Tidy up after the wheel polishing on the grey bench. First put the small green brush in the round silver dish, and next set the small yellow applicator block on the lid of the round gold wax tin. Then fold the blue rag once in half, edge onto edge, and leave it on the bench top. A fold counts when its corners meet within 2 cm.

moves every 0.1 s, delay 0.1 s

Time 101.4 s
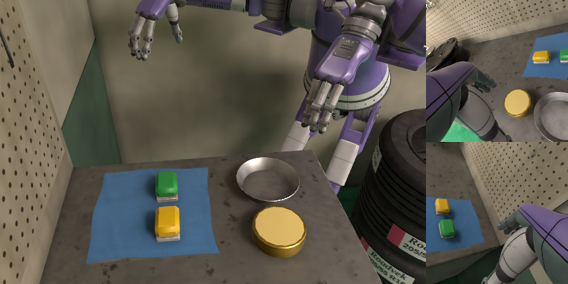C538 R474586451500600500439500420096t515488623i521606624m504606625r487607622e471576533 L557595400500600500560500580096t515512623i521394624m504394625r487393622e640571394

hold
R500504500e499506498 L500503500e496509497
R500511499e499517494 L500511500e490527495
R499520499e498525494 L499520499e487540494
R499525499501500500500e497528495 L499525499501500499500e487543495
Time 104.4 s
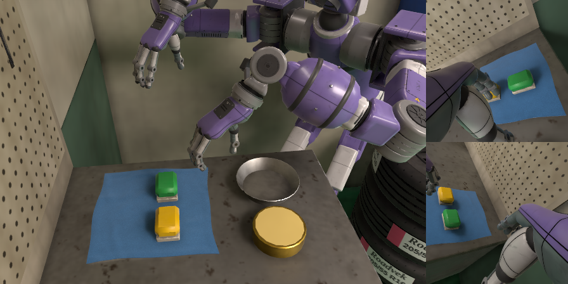C538 R474604451500600500439500420096t515488623i521606624m504606625r487607622e469600528 L503627403501600501592499540066t515494624i521413626m504413625r488412622e594605396

L451517505499513502500e465502521
L456521504500513502500
L468520503500511501500
L480516502500507501500
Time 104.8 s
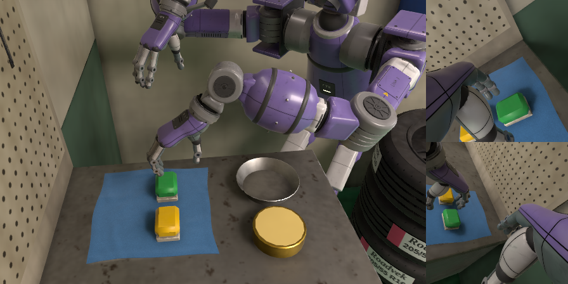C538 R474604451500600500439500420096t515488623i521606624m504606625r487607622e469600528 L483635405501600501598499521066t515494624i521413626m504413625r488412622e578606405

L490510501499504501500
L496504500
L499501500
hold
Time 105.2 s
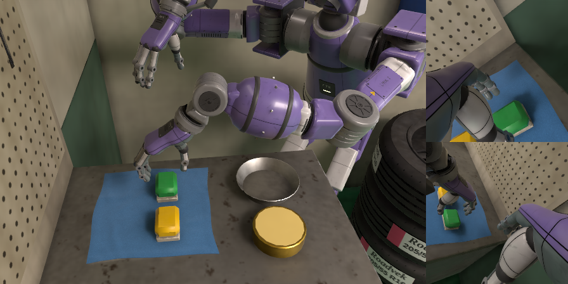C538 R474604451500600500439500420096t515488623i521606624m504606625r487607622e469600528 L477639405500600500599500514066t515494624i521413626m504413625r488412622e574607409

hold
L500509500
L499517500501501500500
L499522500
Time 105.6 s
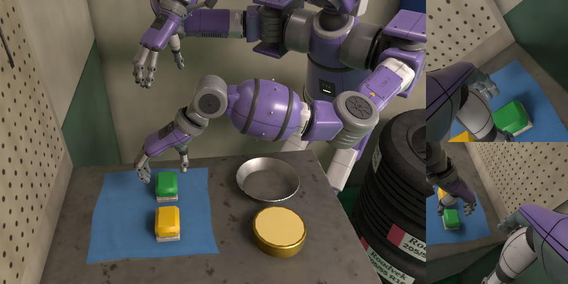C538 R474604451500600500439500420096t515488623i521606624m504606625r487607622e469600528 L477641405500600500599500514066t515494624i521413626m504413625r488412622e574608409

L499521500
L500517500
L501511500
L500506500
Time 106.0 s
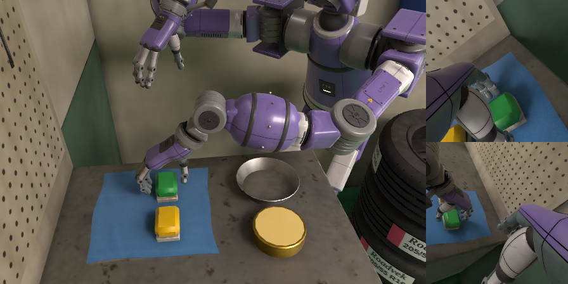C538 R474604451500600500439500420096t515488623i521606624m504606625r487607622e469600528 L477649405500600501599500513066t515494624i521413626m504413625r488412622e574613409

hold
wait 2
Lt500493500i500505500m500506500r500506500
Lt500488500i500510500m500511500r500511500
Lt500487500i500511500m500512500r500512500
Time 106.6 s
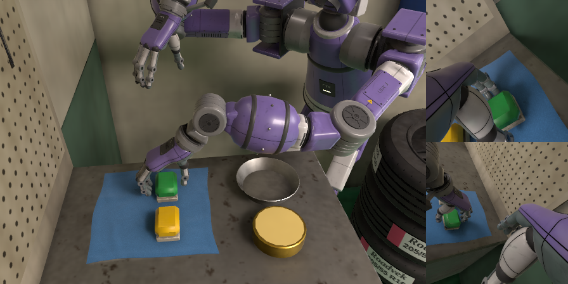C538 R474604451500600500439500420096t515488623i521606624m504606625r487607622e469600528 L477651405500600501599500513064t515493624i521414626m504414625r488413622e574614409

Lt500489500i500512500m500512500r500512500
Lt500499500i500501500m500500499r500505500
Lt500492499i500502499m500500499r500501500
Lt500483497i500505498m500500498r500501500
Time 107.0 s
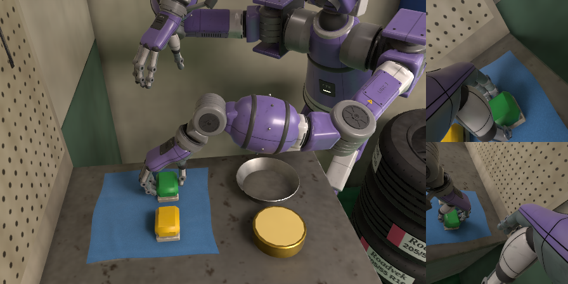C538 R474604451500600500439500420096t515488623i521606624m504606625r487607622e469600528 L477651405500600501599500513047t515486625i521424626m504424626r487425622e574613409

Lt500482497i500507498m500503499
L500495500t500482497i500510499m500506499r500503499
L500486500i500511499m500507499
L505475500
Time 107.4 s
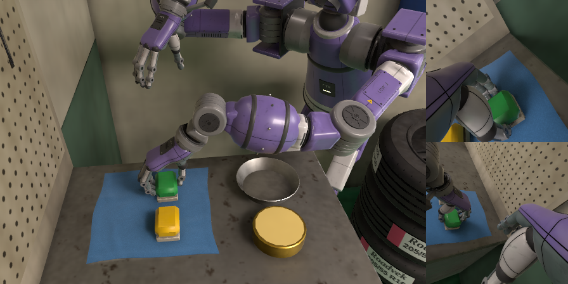C538 R474604451500600500439500420096t515488623i521606624m504606625r487607622e469600528 L477650405500600501599500513045t516483624i521423625m504423625r487424622e574613409

L513466501e510483489
L525469501m500505499r501502500
L539481503500500500500
L548492503
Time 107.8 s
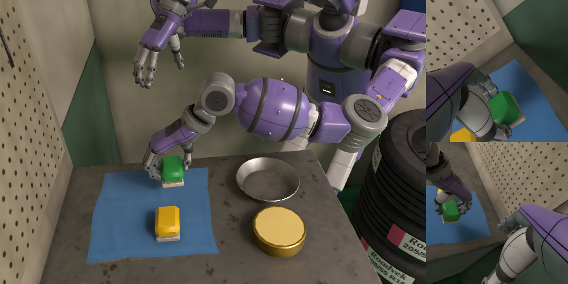C538 R474604451500600500439500420096t515488623i521606624m504606625r487607622e469600528 L482638406500600500599500513045t516484624i521424625m504424625r487424622e579608405

L551498503
L553500503
L553501503
L552501503e545503487
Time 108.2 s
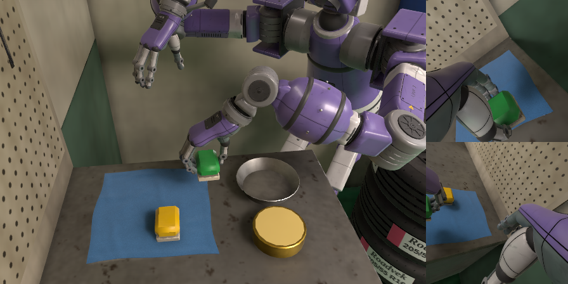C538 R474604451500600500439500420096t515488623i521606624m504606625r487607622e469600528 L504636408499600500599501514045t516484624i521424625m504424625r488424622e598611395

L553501504
L550503504
L545507503
L536510502
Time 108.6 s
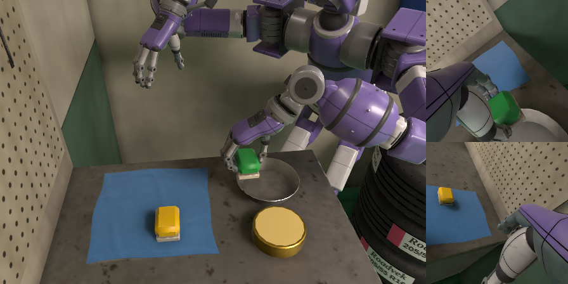C538 R474604451500600500439500420096t515488623i521606624m504606625r487607622e469600528 L526636410499600500599501514045t516484624i521424625m504424625r488424622e618613391

L522510502
L510508501
L504504500
hold
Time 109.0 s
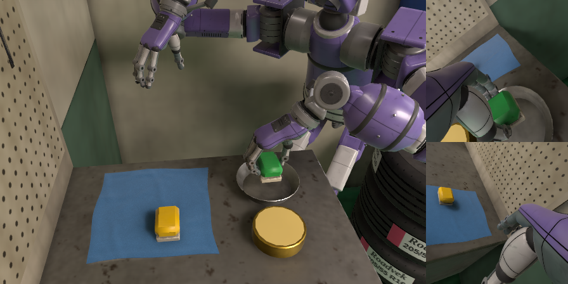C538 R474604451500600500439500420096t515488623i521606624m504606625r487607622e469600528 L536640411499600500599501514045t516484624i521424625m504424625r488424622e629615392

hold
hold
L499508500
L499517500
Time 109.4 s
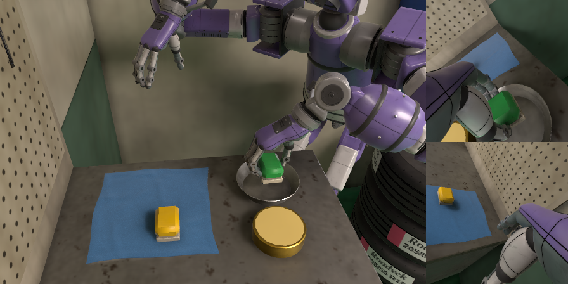C538 R474604451500600500439500420096t515488623i521606624m504606625r487607622e469600528 L537640411500600501599500513045t516484624i521424625m504424625r488424622e629615392

L500521500
L500518500
L500514500
L499510500t499482497
